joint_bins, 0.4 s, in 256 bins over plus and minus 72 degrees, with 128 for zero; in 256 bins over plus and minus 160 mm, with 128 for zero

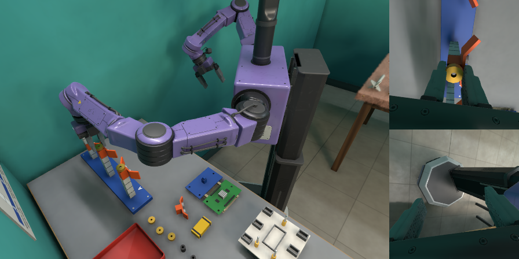R joints 151 59 36 136 -10 -108 10, 255 -222 191, -49 -1 -87, -86 16 48, 94. L joints 99 43 87 71 -46 -116 -151, 606 293 186, 0 0 -100, -61 -79 0, 27. Torso joints 715. Base. Camera 86 804 758, 21 -74 -64, -97 -22 -6

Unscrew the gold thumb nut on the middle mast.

128 128 128 128 128 128 128 255 139 127 111 128 133 137 212 0 127 128 128 128
